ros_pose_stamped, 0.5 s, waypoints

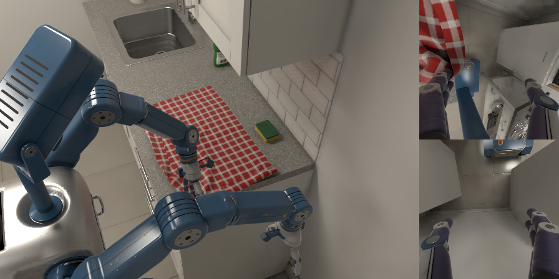R 659 -225 1015, 0 0 -100, 0 100 0, 126, tips 0 -75 146, 12 74 147, -12 74 147. L 487 51 996, -4 -48 -88, 5 -88 48, 126, tips 0 74 146, 12 -73 147, -12 -73 147. Camera 253 -686 2095, 25 65 -72, 93 -38 -2
right_pose: {position: {x: 0.6592, y: -0.2247, z: 1.0145}, orientation: {x: 0.000, y: -1.000, z: 0.000, w: 0.001}}
right_gripper: {position: 0.1261}
right_thumb: {thumb_x: 0.0000, thumb_y: -0.0749, thumb_z: 0.1456}
right_index: {index_x: 0.0115, index_y: 0.0736, index_z: 0.1467}
right_middle: {middle_x: -0.0115, middle_y: 0.0736, middle_z: 0.1467}
left_pose: {position: {x: 0.4869, y: 0.0514, z: 0.9959}, orientation: {x: 0.969, y: 0.018, z: -0.027, w: 0.246}}
left_gripper: {position: 0.1261}
left_thumb: {thumb_x: 0.0000, thumb_y: 0.0736, thumb_z: 0.1458}
left_index: {index_x: 0.0115, index_y: -0.0729, index_z: 0.1469}
left_middle: {middle_x: -0.0115, middle_y: -0.0726, middle_z: 0.1470}

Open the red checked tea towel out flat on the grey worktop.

right_pose: {position: {x: 0.6595, y: -0.2244, z: 1.0145}, orientation: {x: 0.000, y: -1.000, z: 0.000, w: 0.000}}
left_pose: {position: {x: 0.4891, y: 0.0710, z: 1.0065}, orientation: {x: 0.978, y: 0.011, z: -0.024, w: 0.209}}
left_thumb: {thumb_x: 0.0000, thumb_y: 0.0755, thumb_z: 0.1454}
left_index: {index_x: 0.0115, index_y: -0.0744, index_z: 0.1471}
left_middle: {middle_x: -0.0115, middle_y: -0.0738, middle_z: 0.1472}
